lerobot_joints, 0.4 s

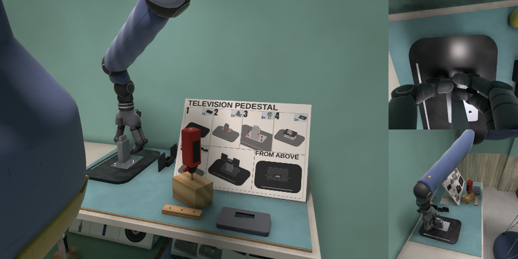R joints 90 -3 -127 53 -60 21 -98, 932 65 861, -1 -3 -100, -35 -94 3, 0, tips 0 -11 158, 15 8 159, -15 8 160. Torso joints 832. Base. Camera -116 -339 1290, 95 13 -29, 13 -99 -1
{"j1.pos": 89.7, "j2.pos": -3.2, "j3.pos": -127.5, "j4.pos": 52.7, "j5.pos": -60.3, "j6.pos": 20.9, "j7.pos": -98.2, "grip.pos": 0, "thumb_x.pos": 0.0, "thumb_y.pos": -11.4, "thumb_z.pos": 157.6, "index_x.pos": 15.2, "index_y.pos": 8.0, "index_z.pos": 158.8, "middle_x.pos": -15.2, "middle_y.pos": 8.5, "middle_z.pos": 159.5, "t1.pos": 831.7, "forward.pos": 0.0, "left.pos": 0.0, "turn_left.pos": 0.0}

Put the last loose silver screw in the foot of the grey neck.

{"j1.pos": 89.2, "j2.pos": -3.5, "j3.pos": -127.7, "j4.pos": 52.0, "j5.pos": -60.2, "j6.pos": 21.0, "j7.pos": -98.4, "grip.pos": 0, "thumb_x.pos": 0.0, "thumb_y.pos": -9.9, "thumb_z.pos": 156.7, "index_x.pos": 15.2, "index_y.pos": 8.0, "index_z.pos": 158.9, "middle_x.pos": -15.2, "middle_y.pos": 6.5, "middle_z.pos": 158.5, "t1.pos": 831.7, "forward.pos": 0.0, "left.pos": 0.0, "turn_left.pos": 0.0}
